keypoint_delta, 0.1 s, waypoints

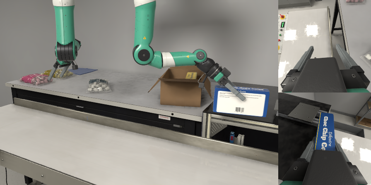R 430 322 1089, 73 64 -23, -29 -1 -96, 54. L -480 324 1509, -55 78 31, 48 0 88, 80. Base. Camera 581, 0 27 96, 100 1 0

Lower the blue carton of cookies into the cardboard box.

R516483548493499536523500539 L500501500 B500501500
